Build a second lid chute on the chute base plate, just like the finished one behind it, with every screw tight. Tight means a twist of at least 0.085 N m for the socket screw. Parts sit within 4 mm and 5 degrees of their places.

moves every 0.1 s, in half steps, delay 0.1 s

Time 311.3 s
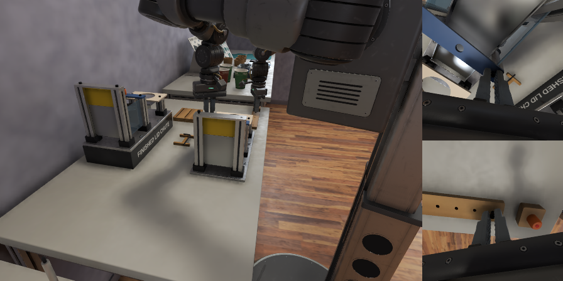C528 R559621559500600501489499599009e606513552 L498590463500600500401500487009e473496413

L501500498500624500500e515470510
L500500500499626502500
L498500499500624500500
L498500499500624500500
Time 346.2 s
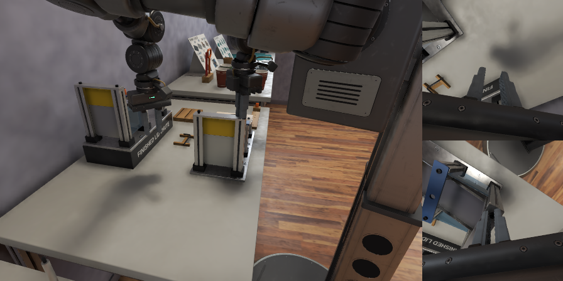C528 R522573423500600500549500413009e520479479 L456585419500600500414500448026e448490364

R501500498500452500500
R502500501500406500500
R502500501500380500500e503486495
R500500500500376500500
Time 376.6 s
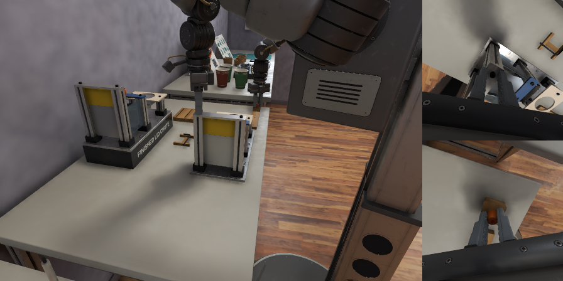C528 R563621576500600500596500527017e605513552 L490572431500600500480500598020e461472386

L500500500499376502500e498510503
L500500500500376500500
L500500500500376500500
L501500498500376500500e497508498
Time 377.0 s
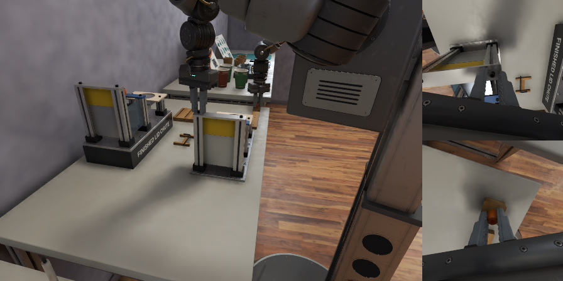C528 R563621576500600500596500527017e605513552 L490572431500600500411500546020e459475386

L501500498500376500500
L500500500500384500480
L500500500500424500500
L498500499500470500500
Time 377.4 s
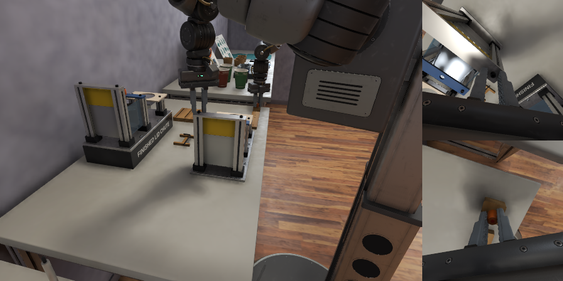C528 R563621576500600500596500527017e605513552 L490572431500600500406500465020e458477386

hold
hold
hold
L500500500500508500500
L501500498500550500500e505490503
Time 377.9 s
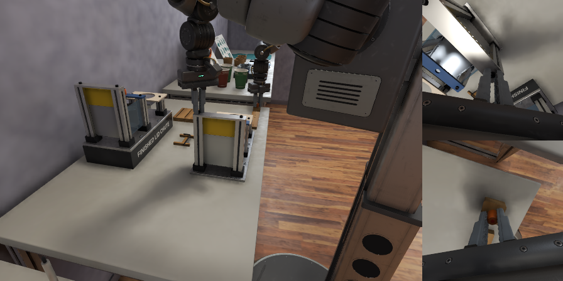C528 R563621576500600500596500527017e605513552 L490573431500600500408500460008e458478385

L501500498500594500500
L500500500500618500500
L500500500500622500500e507488504
L500498500500624500500
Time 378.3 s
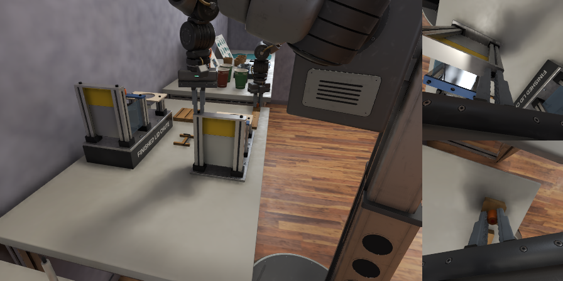C528 R563621576500600500596500527017e605513552 L490573431500600500401500515008e459476386

L500498500500624500500
L500498500500624500500e506486502
L501498498500624500500
L501498498500624500500
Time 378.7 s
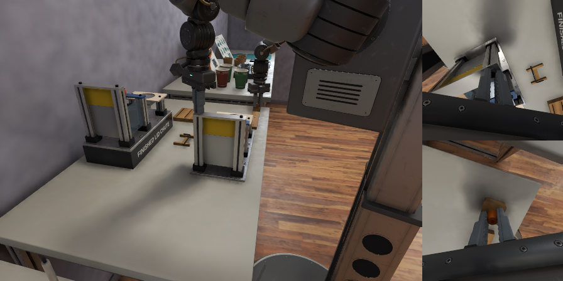C528 R563621576500600500596500527017e605513552 L490573431500600500449500586008e460474386

L500498500500624500500e508486503
L500498500500624500500
L500498500500624500500
L500498500500624500500e508484503
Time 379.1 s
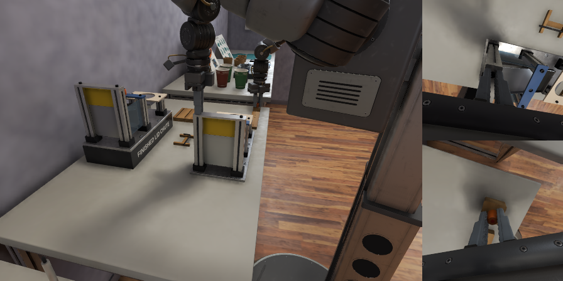C528 R563621576500600500596500527017e605513552 L490573431500600500535500594008e461471387

L498498499500624500500
L500498500500624500500
L501498498500624500500e508486503
L501498498500624500500
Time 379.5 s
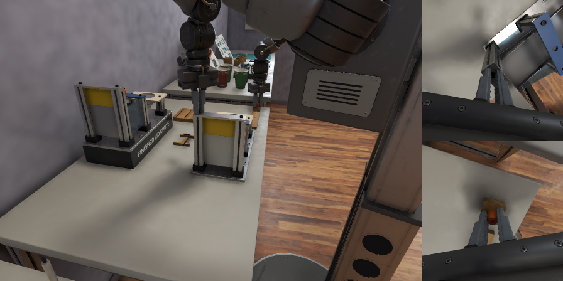C528 R563621576500600500596500527017e605513552 L490573431500600500595500532008e463469387

L500498500500622500500
L500498500500624500500e510486504
L500498500500624500500
L500498500500624500500
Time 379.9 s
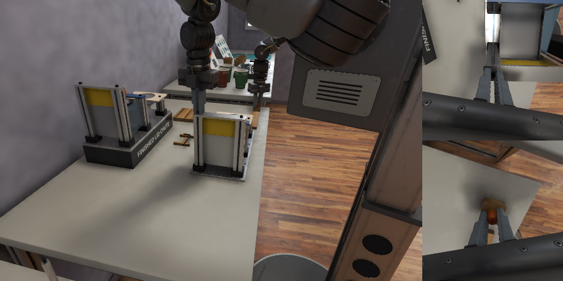C528 R563621576500600500596500527017e605513552 L490573431500600500585500447008e464466388

L500498500500622500500e510486504
L500498500500624500500
L501498498500624500500
L501498498500624500500e511486505
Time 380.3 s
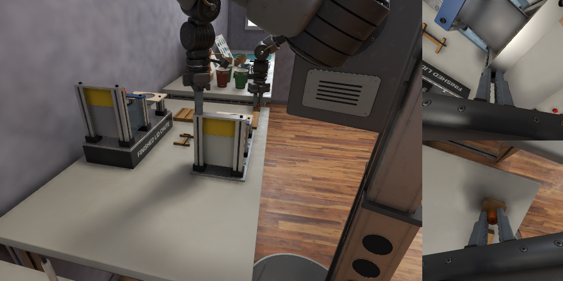C528 R563621576500600500596500527017e605513552 L490573431500600500512500401008e466464389

L500498500500616500500
L500498500500574500500
L500498500500530500500
hold
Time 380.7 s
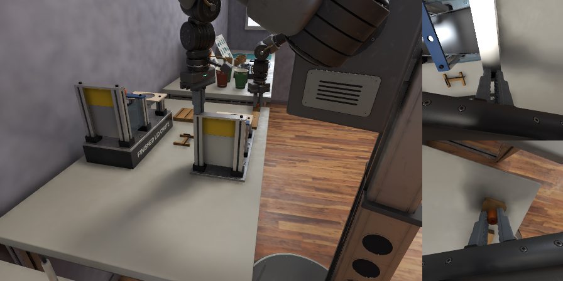C528 R563621576500600500596500527017e605513552 L490573431500600500441500419008e468462390

hold
L501498498500450500512
L501500498500400500500
L500500500500376500500e492510497
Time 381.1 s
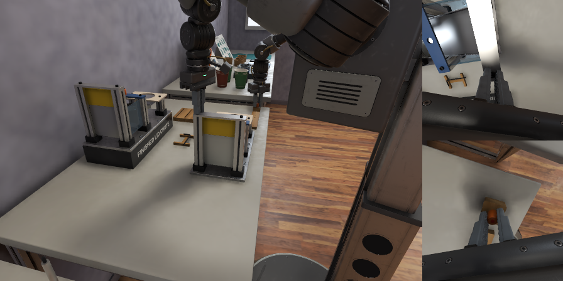C528 R563621576500600500596500527017e605513552 L490573431500600500448500414008e467462390

L498500499500376500500
L500500500500376500500
L501500498500376500500e494512498
L501500498500376500500
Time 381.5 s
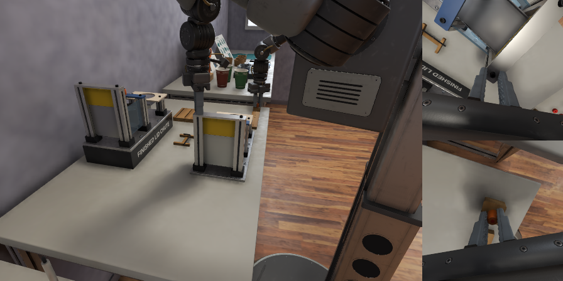C528 R563621576500600500596500527017e605513552 L490573431500600500534500406020e465465389

L500500500502376501500
L500500500502376501500e492510495
L498500499500376500500
L501500498500376500500
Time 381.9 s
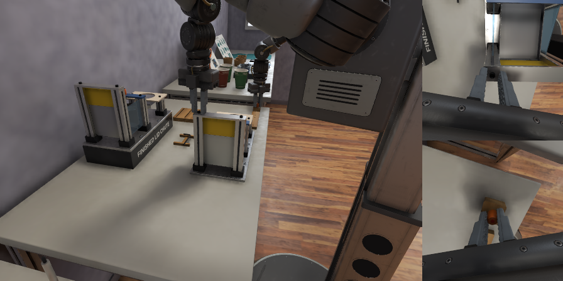C528 R563621576500600500596500527017e605513552 L490573431500600500594500467020e464467388

L500500500500376500500e494510498
L500500500500376500500
L500500500500376500500
L501500498500376500500
